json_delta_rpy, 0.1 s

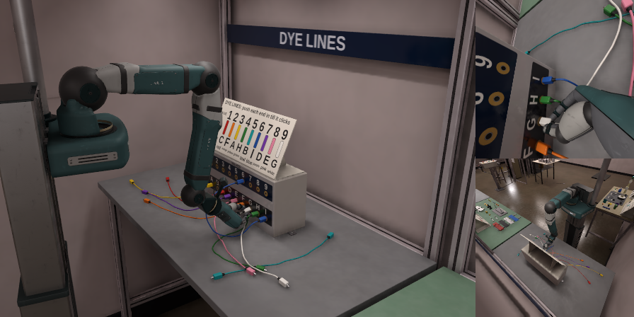R 533 126 54, 73 65 -21, 29 -57 -77, 1, tips 17 35 124, 16 59 125, 7 44 67. Base. Camera 27 -1151 737, 34 88 -34, 93 -36 -1

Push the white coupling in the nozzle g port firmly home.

{"arm": {"position": {"x": 0.0, "y": 0.6, "z": 0.7}, "grip": 0.00, "thumb": {"thumb_x": 0.2, "thumb_y": 2.5, "thumb_z": -1.8}, "index": {"index_x": 0.5, "index_y": -2.6, "index_z": -2.0}, "middle": {"middle_x": 0.0, "middle_y": 0.2, "middle_z": -1.7}}}
